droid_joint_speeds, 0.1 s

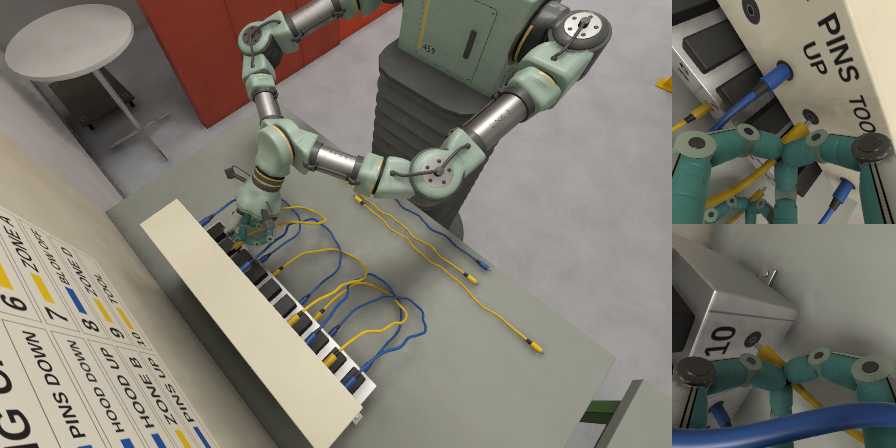R joints 70 32 -95 91 51 -72 -81, 652 -160 63, 65 0 -76, -76 0 -65, 3, tips 0 -7 129, 10 4 133, -10 3 133. L joints 75 0 -72 67 62 -96 -88, 705 -46 202, 64 0 -77, 77 0 64, 3, tips 0 7 129, 10 -4 133, -10 -4 133. Torso joints 465. Base. Camera 762 331 839, -31 -36 -88, -71 70 -3

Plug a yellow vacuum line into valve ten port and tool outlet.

[-0.01, -0.07, 0.00, -0.13, -0.01, 0.07, -0.05, 1.00, 0.000, 0.000, 0.000, 0.000, 0.000, 0.000, 0.000, 0.000, 0.000, -0.02, -0.03, -0.02, -0.12, -0.06, 0.12, -0.08, 1.00, 0.000, 0.000, 0.000, 0.000, 0.000, 0.000, 0.000, 0.000, 0.000, 0.000, 0.000, 0.000, 0.00]
